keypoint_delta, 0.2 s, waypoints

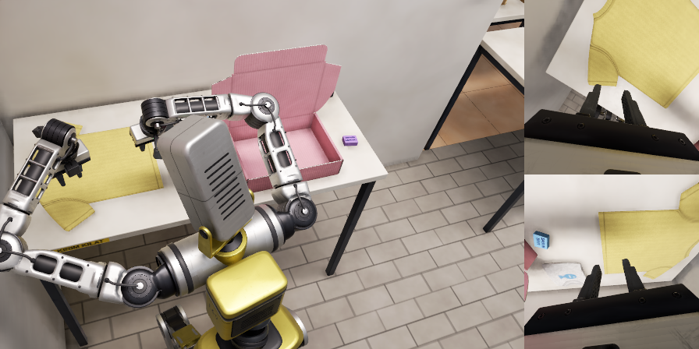R -234 1013 927, -19 93 32, -86 0 -52, 38. L -431 1024 796, -13 98 16, 75 0 66, 38. Base. Camera 1196, 7 77 64, 100 -9 0

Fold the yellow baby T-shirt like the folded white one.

R502500501499500499499500499 L500500500501500500501500500 B500500528
